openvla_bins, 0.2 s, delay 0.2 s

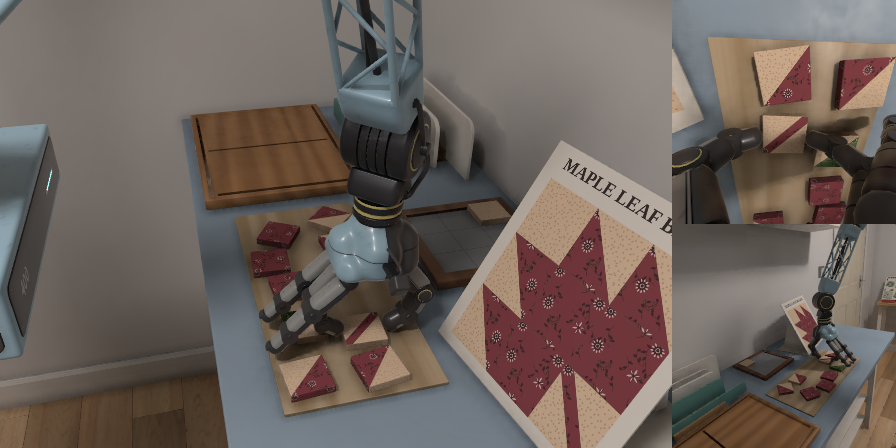R 37 139 865, -7 85 52, -97 6 -23, 53, tips 0 -39 162, 30 124 157, 0 37 164, -30 125 157. Camera 598, 1 -85 -53

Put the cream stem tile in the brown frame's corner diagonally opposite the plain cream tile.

128 128 128 128 128 128 78 128 126 130 128 128 128 128 131 129 128 128 128
